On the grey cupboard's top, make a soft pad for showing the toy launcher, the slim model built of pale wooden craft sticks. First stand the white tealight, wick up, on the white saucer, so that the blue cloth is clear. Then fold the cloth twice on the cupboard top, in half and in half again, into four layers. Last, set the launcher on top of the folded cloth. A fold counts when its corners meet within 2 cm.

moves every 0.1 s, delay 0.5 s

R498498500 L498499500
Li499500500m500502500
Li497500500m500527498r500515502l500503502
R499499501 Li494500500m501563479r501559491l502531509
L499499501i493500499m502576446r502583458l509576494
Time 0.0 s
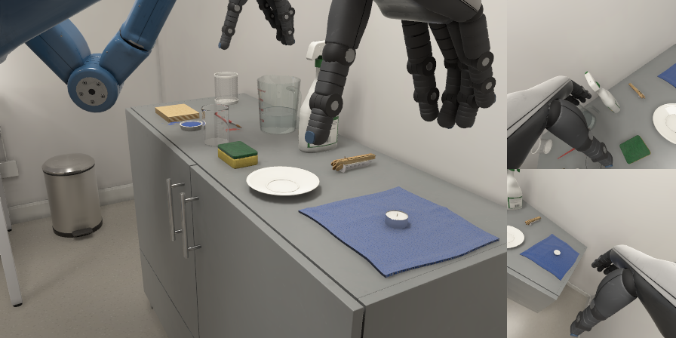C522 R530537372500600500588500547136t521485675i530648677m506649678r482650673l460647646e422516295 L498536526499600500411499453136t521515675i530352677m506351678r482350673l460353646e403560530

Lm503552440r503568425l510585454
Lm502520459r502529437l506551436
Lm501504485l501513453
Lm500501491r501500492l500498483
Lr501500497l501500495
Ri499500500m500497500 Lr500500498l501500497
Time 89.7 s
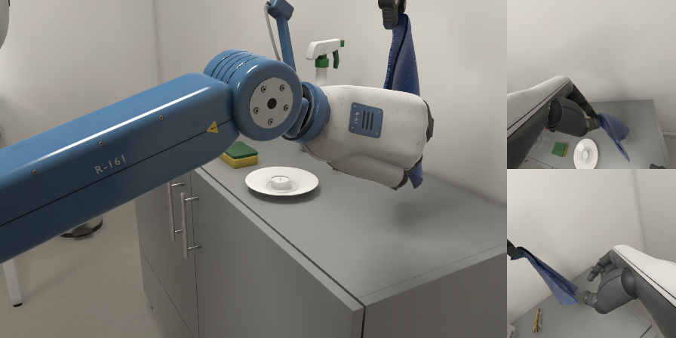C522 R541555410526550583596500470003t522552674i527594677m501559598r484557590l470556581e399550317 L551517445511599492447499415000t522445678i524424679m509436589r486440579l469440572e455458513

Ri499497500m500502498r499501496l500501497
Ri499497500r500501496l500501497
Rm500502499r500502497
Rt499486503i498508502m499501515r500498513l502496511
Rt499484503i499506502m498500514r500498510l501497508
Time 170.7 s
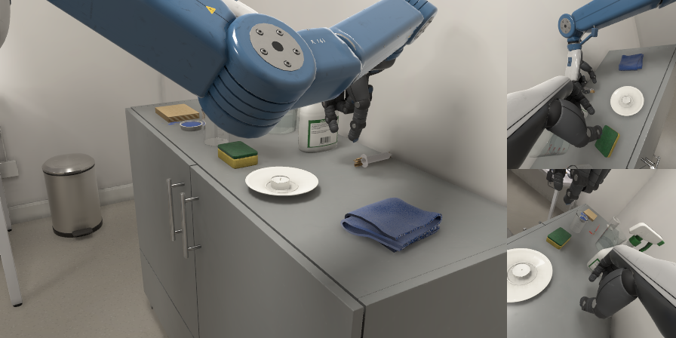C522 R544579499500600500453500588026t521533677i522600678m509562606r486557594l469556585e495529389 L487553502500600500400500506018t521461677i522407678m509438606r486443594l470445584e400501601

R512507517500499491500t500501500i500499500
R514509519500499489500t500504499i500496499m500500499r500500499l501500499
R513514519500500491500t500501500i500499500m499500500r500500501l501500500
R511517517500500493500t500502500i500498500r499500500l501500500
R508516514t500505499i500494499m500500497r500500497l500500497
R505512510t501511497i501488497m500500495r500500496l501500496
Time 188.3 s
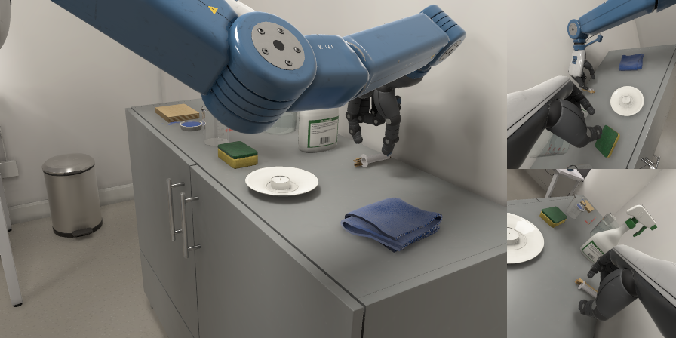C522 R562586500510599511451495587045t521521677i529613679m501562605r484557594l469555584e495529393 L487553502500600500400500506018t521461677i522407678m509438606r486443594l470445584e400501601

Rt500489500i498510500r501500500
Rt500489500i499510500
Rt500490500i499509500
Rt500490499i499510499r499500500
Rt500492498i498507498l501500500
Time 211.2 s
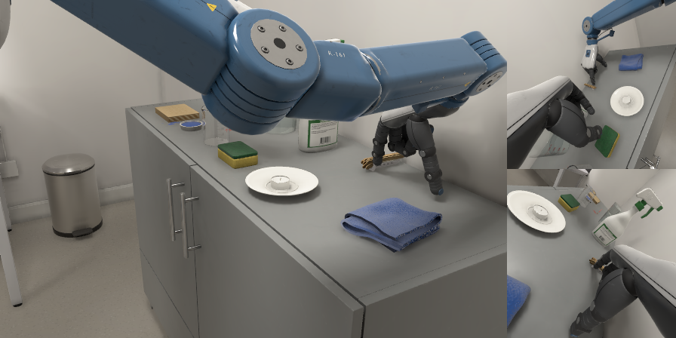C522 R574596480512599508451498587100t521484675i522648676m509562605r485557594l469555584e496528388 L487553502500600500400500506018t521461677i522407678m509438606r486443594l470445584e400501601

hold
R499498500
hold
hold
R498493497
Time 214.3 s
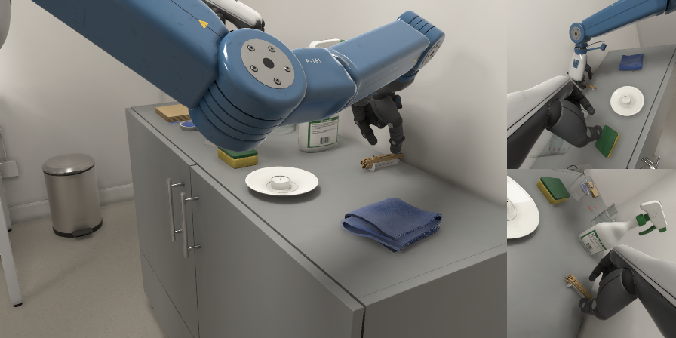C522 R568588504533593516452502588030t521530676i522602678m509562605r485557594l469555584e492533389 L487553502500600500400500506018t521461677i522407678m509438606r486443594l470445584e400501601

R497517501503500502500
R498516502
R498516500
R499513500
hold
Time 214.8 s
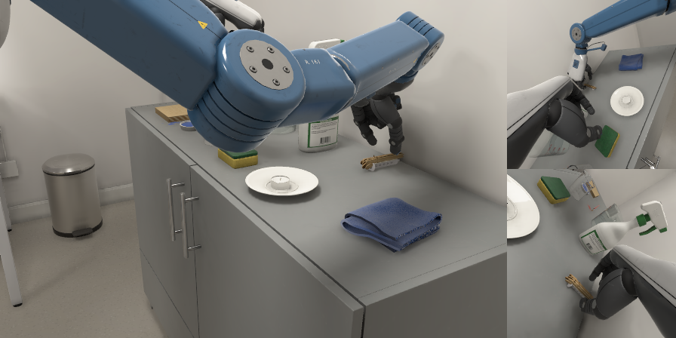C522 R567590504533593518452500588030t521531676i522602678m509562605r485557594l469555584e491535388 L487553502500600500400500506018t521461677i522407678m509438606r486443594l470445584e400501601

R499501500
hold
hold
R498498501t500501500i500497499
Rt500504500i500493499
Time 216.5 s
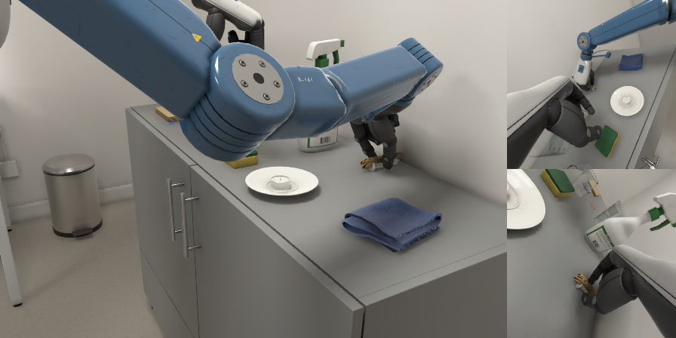C522 R567597505532593520452497588011t521543676i522588678m509562605r485557594l469555584e489537390 L487553502500600500400500506018t521461677i522407678m509438606r486443594l470445584e400501601

Ri500498501m500500501r500500501
Rt500503500i500496500
Rt500503500i501496500
Rt500503500i501495500
Rt499500500i500499500
Rt500504499i500495498m500500498r500500498l500500498
Rt501509497i501491496m500499495r501500496l501500496
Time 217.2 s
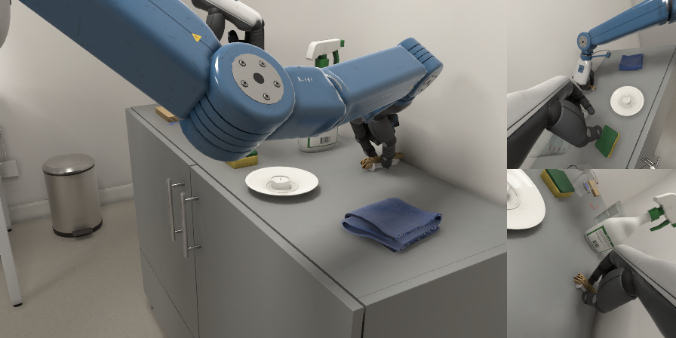C522 R567597505532593520452497588004t522548676i522583678m509562606r485557594l470555585e489537390 L487553502500600500400500506018t521461677i522407678m509438606r486443594l470445584e400501601

Rt501510497i501490497r501500496
Rt501511497m500500495r500500496l501501496
Ri502490497m500500495r500500496l501501496
Rm500500496r500500496
Rm500500496r500501496l500501497
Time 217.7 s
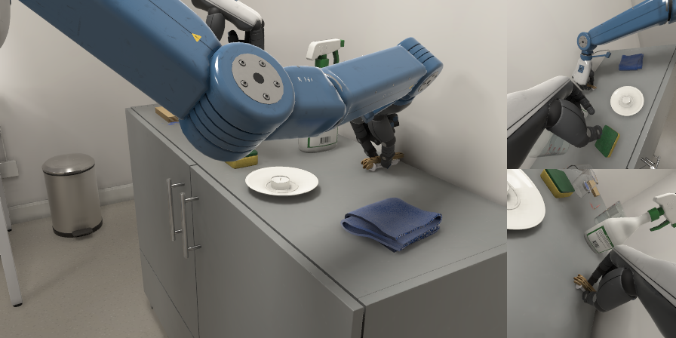C522 R567597505532593520452497588000t521549676i523580678m509562603r485557592l470556583e489537390 L487553502500600500400500506018t521461677i522407678m509438606r486443594l470445584e400501601

Rm500500496r500501496l500501497
hold
Ri501491497m500500496r500501496l500501497
R497494500
R495488498499501499500m500501497r499502498l500501498
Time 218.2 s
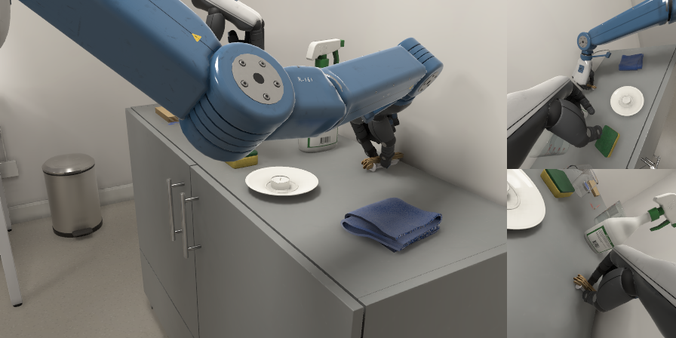C522 R567597505532593520452497588000t522550676i523579678m509562596r486557586l470557577e489537390 L487553502500600500400500506018t521461677i522407678m509438606r486443594l470445584e400501601

R493477494
R490467489m500502498r499502499l500501499
R488458482499501500500
R485456474499503500500r500502499
R487465469499507501500
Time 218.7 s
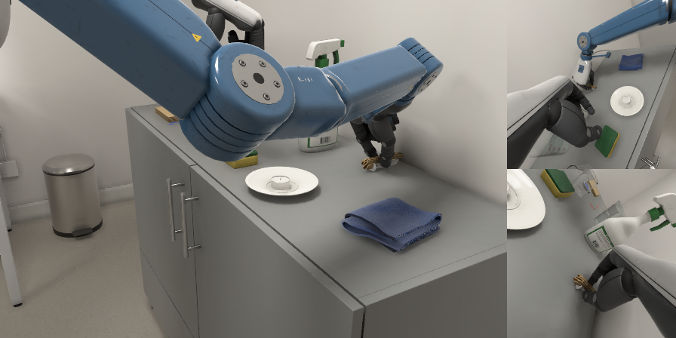C522 R567596505532593520452497588000t522550676i523579678m509562591r486558581l469558573e489537389 L487553502500600500400500506018t521461677i522407678m509438606r486443594l470445584e400501601

R491482470500513501500
R495494472500517501500
R496500474500519501500
R496499474499519500500
R495499474499519500500
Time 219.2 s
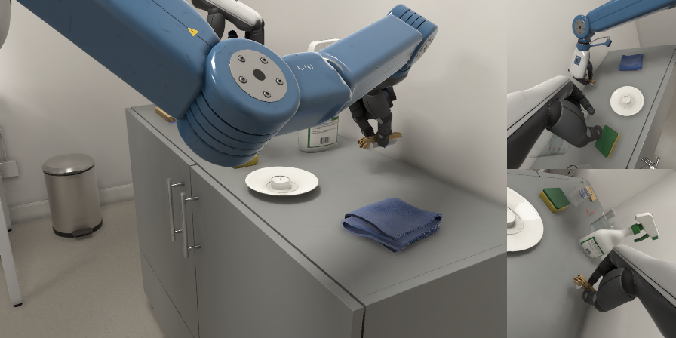C522 R561579497534592518455500589001t522550676i523579678m509564589r486561580l469560572e489534374 L487553502500600500400500506018t521461677i522407678m509438606r486443594l470445584e400501601

R495498475500519500500
R495499474500519500500
R495499475499519500500
R496499475499519499500
R496499475499519499500t502510497
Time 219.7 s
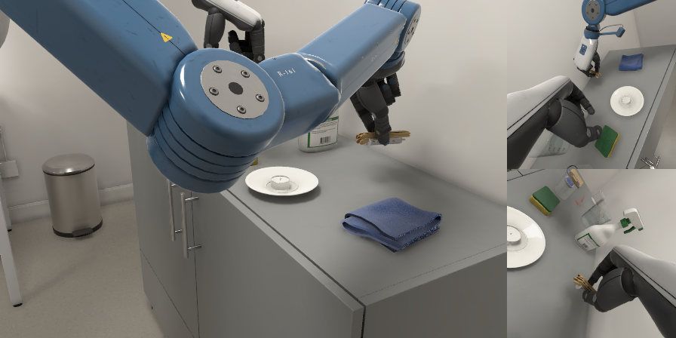C522 R559577482537593507484499599001t522550676i523579678m509564589r486561580l469560572e482536359 L487553502500600500400500506018t521461677i522407678m509438606r486443594l470445584e400501601

R496500474499519499500
R496499474499520500500
R496499475499520500500
R496499475498519500500
R496500475498519500500
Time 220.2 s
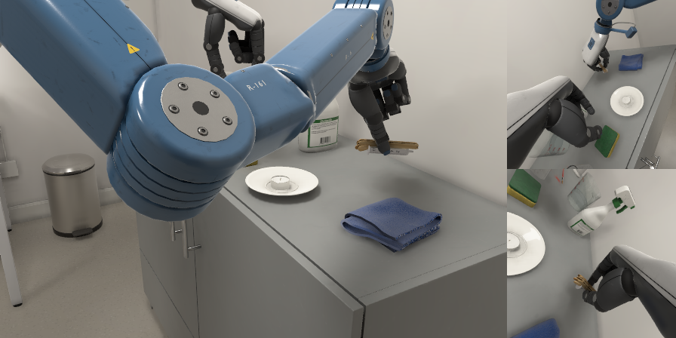C522 R558577468537593494520498598001t522550676i523579678m509564589r486561580l469560572e475538349 L487553502500600500400500506018t521461677i522407678m509438606r486443594l470445584e400501601

R497499474498519499500
R496499475498519500500
R496499474498519500500
R496500475498519500500
R497500474498520500500
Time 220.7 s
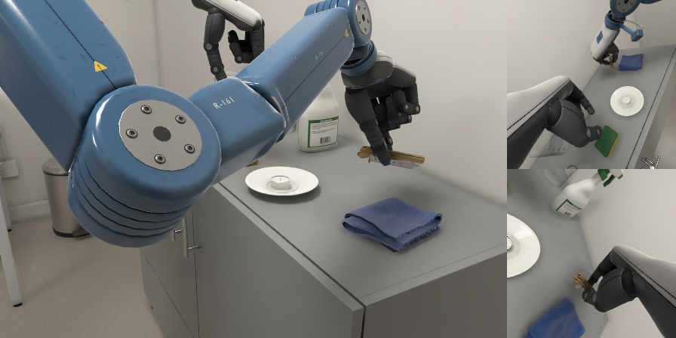C522 R556577455533593484549498587001t522550676i523579678m509564589r486561580l469560572e468541344 L487553502500600500400500506018t521461677i522407678m509438606r486443594l470445584e400501601

R497499474498520500500
R497505477498518500500
R497516482498514500500
R497524488497509501500
R498525494
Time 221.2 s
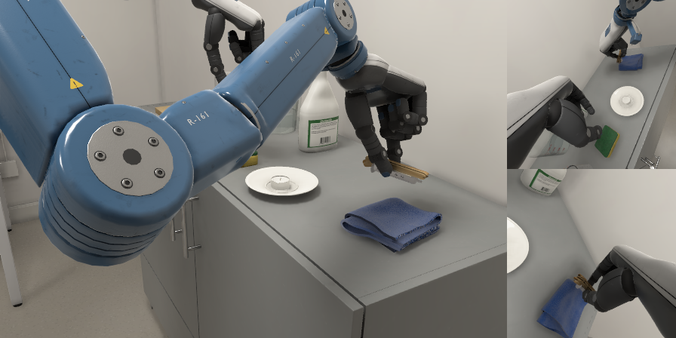C522 R555577442526593474575498567001t522550676i523579678m509564589r486561580l469560572e463545343 L487553502500600500400500506018t521461677i522407678m509438606r486443594l470445584e400501601

R498517499
hold
R498500500500500499500
hold
R499499500
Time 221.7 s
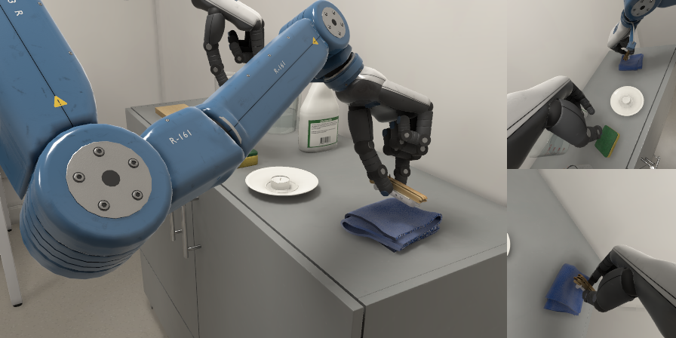C522 R554583432518593468589499546001t522550676i523579678m509564589r486561580l469560572e458549344 L487553502500600500400500506018t521461677i522407678m509438606r486443594l470445584e400501601

hold
R499503502
R498506503
R497508503
R497506503
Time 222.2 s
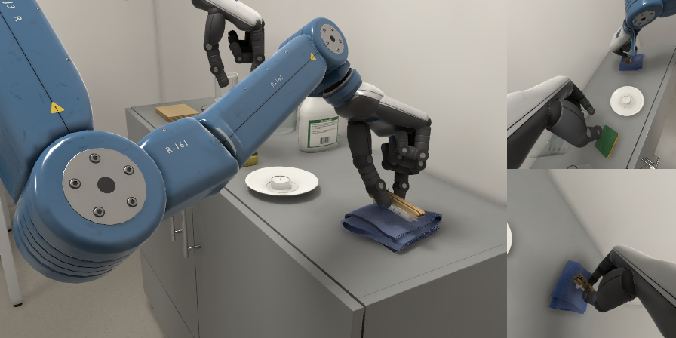C522 R554587432518593467589499546001t522550676i523579678m509564589r486561580l469560572e457550344 L487553502500600500400500506018t521461677i522407678m509438606r486443594l470445584e400501601

R498503502
hold
hold
hold
R499500500
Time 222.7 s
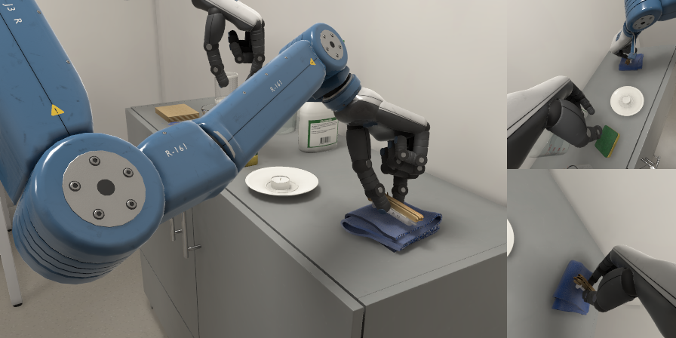C522 R554590433518593467589499546001t522550676i523579678m509564589r486561580l469560572e456551345 L487553502500600500400500506018t521461677i522407678m509438606r486443594l470445584e400501601

R499502500
R498504500
R498504501
R498504501
R499504501
R499503500
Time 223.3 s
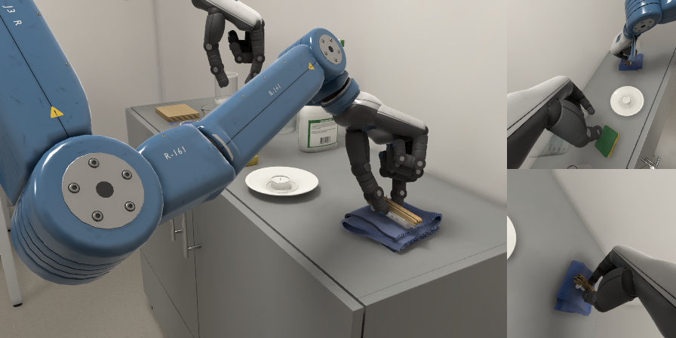C522 R554591433518593467589499546001t522550676i523579678m509564589r486561580l469560572e456551345 L487553502500600500400500506018t521461677i522407678m509438606r486443594l470445584e400501601

Rt500511497i501490496
R499498500
hold
hold
hold
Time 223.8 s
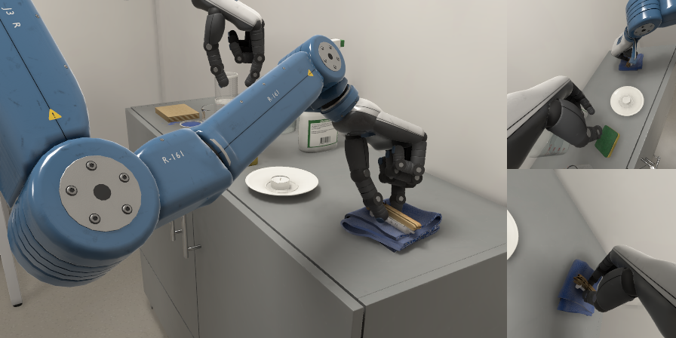C522 R554593433518593467589499546001t522550676i523579678m509564589r486561580l469560572e455552346 L487553502500600500400500506018t521461677i522407678m509438606r486443594l470445584e400501601

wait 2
Ri502490497
Rt500508498i501492498m500499502r500499501l501499502
Rt500502499i500500499m500497505r500498506l502497504
Rt500496500i499507500m500496511r500497511l502496508
Rt500495500i499509500m499499509r500498507l500498506
R498499500t500494501i499508501l500499504
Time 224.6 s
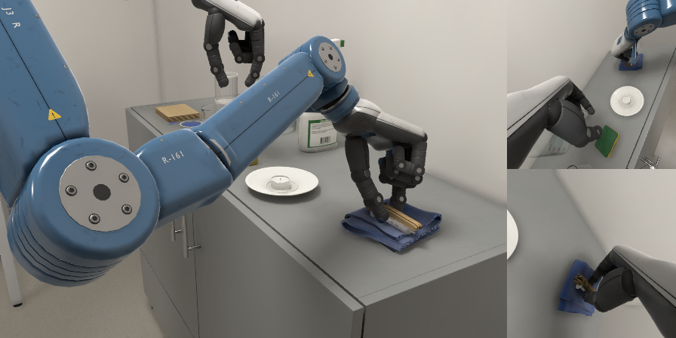C522 R554593433518593467589499546001t521550676i523579678m509564589r486561580l469560572e455552346 L487553502500600500400500506018t521461677i522407678m509438606r486443594l470445584e400501601

Rt500497501m500500503r500500503l500500502
Ri499501500m500500503l501500502
Rm500500503r500500503l501500503
Rt500501500m500501503r500499502
Rl500500502
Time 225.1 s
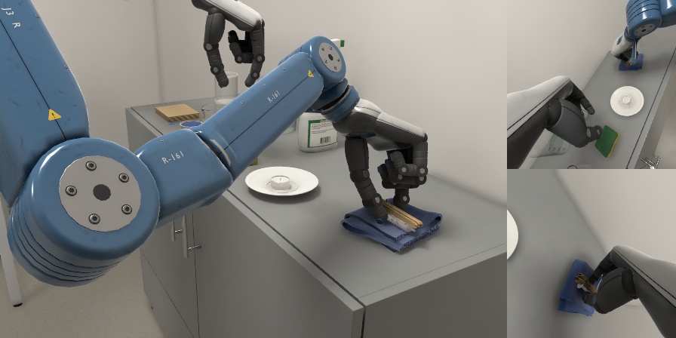C522 R554593433518593467589499546009t521545676i522588678m509561600r486558589l469556580e455552346 L487553502500600500400500506018t521461677i522407678m509438606r486443594l470445584e400501601

Rr500500501
Rt500498500i500502500
Rt500496500i500504500
Rt500496500
hold
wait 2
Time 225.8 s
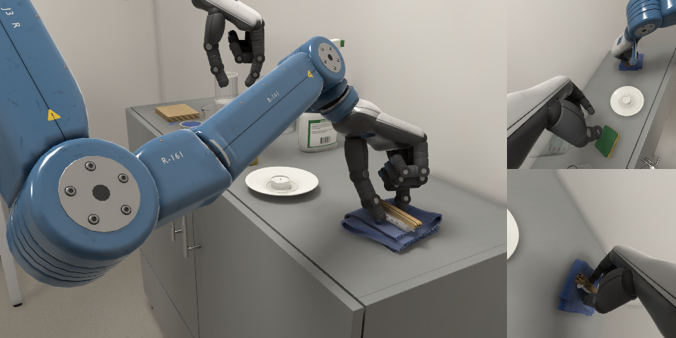C522 R553593433518593467589499546012t521543677i522590678m509562605r486557594l470555584e455552345 L487553502500600500400500506018t521461677i522407678m509438606r486443594l470445584e400501601

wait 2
R499491501t500498500i499502500
R499482501t500496500i499504500
R499469500
R497460496i500503500
R490455486
R482457474
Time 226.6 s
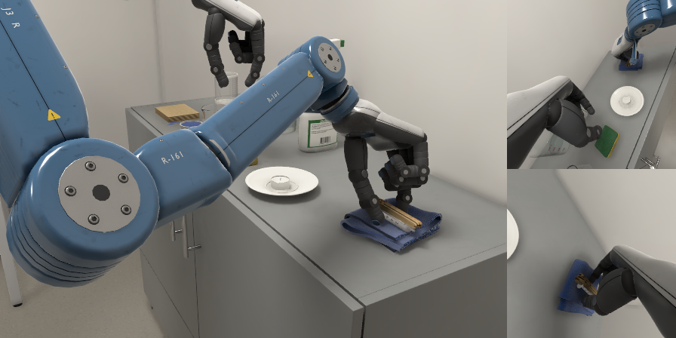C522 R553592433518593467589499546017t521539677i521594678m509562605r486557594l470555584e455552345 L487553502500600500400500506018t521461677i522407678m509438606r486443594l470445584e400501601

R477461465
R475464461
R476468462
R478472466
R483478474
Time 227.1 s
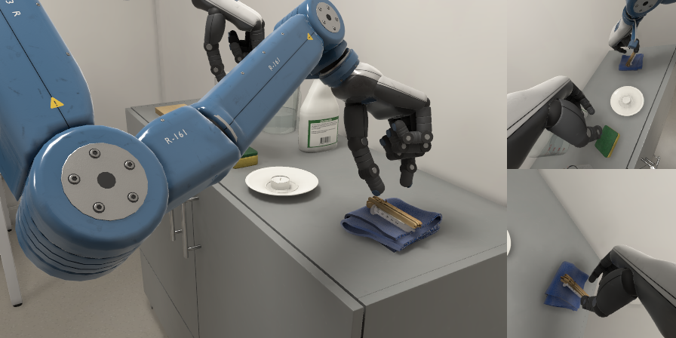C522 R549573426519593468589498546022t521536677i522597678m509562605r486557594l470555584e457547340 L487553502500600500400500506018t521461677i522407678m509438606r486443594l470445584e400501601

R487484482
R493491490
hold
hold
hold
